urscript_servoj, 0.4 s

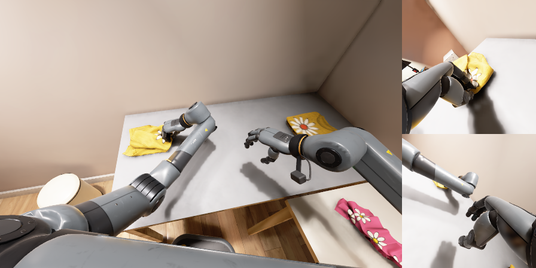R joints -6 65 -1 131 -108 52 173, 422 -152 965, 15 14 -98, 73 66 20, 52, tips 17 12 123, 27 81 125, 6 81 124, -16 82 121. L joints 32 -4 -18 63 -33 -115 114, 571 202 815, -1 16 -99, 12 -98 -16, 0, tips 16 -42 121, 24 -57 124, 6 -59 124, -13 -55 121. Torso joints 657. Base. Camera 125 8 1406, 62 7 -78, 11 -99 0
servoj([-0.1021, 1.1355, -0.0240, 2.2882, -1.8822, 0.9139, 3.0110]) # right
rq_move(117) # right
set_thumb([0.017, 0.012, 0.123]) # right
set_index([0.027, 0.081, 0.125]) # right
set_middle([0.006, 0.081, 0.124]) # right
set_ring([-0.016, 0.082, 0.121]) # right
servoj([0.5522, -0.0680, -0.3227, 1.0958, -0.5818, -2.0107, 1.9930]) # left
rq_move(255) # left
set_thumb([0.016, -0.042, 0.121]) # left
set_index([0.024, -0.057, 0.124]) # left
set_middle([0.006, -0.059, 0.124]) # left
set_ring([-0.013, -0.055, 0.121]) # left
set_torso([0.657])
set_base([0.000, 0.000, 0.0000])

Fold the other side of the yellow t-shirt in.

servoj([-0.1022, 1.1358, -0.0240, 2.2888, -1.8833, 0.9136, 3.0116]) # right
set_middle([0.006, 0.080, 0.125]) # right
set_ring([-0.016, 0.081, 0.121]) # right
servoj([0.4636, -0.0376, -0.4232, 1.2795, -0.4883, -2.0123, 1.9411]) # left
set_thumb([0.018, -0.049, 0.118]) # left
set_index([0.024, -0.051, 0.121]) # left
set_middle([0.006, -0.056, 0.123]) # left
set_base([0.000, 0.000, 0.0002])
